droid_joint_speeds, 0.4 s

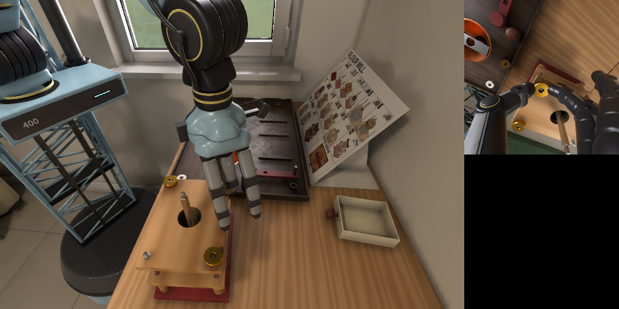R joints -15 31 -8 105 7 44 35, 702 94 1022, 1 1 -100, 85 -53 0, 19, tips 0 -23 175, 30 94 176, 0 20 177, -30 95 176. Torso joints 555. Camera 912 -141 1364, -46 60 -66, 81 59 -3

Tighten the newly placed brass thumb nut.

[-0.13, 0.01, -0.16, 0.01, 0.12, 0.00, 0.58, 0.97, 0.000, 0.000, 0.000, 0.000, 0.000, 0.000, 0.000, 0.000, 0.000, 0.000, 0.000, 0.000, 0.000]
